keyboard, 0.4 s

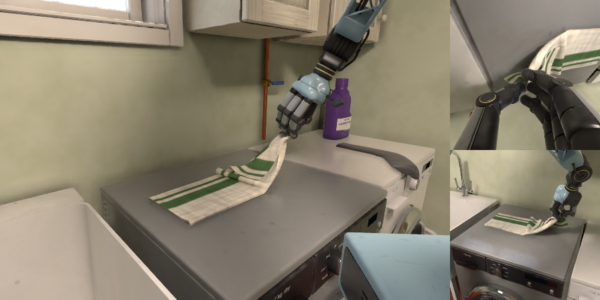R 204 175 853, -44 89 13, -74 -28 -61, 1, tips 0 -11 176, 30 2 176, 0 13 180, -30 1 176. Camera 326, 0 28 96, 100 0 0

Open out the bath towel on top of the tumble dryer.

> d22 f44 s6 k1 j1 x1
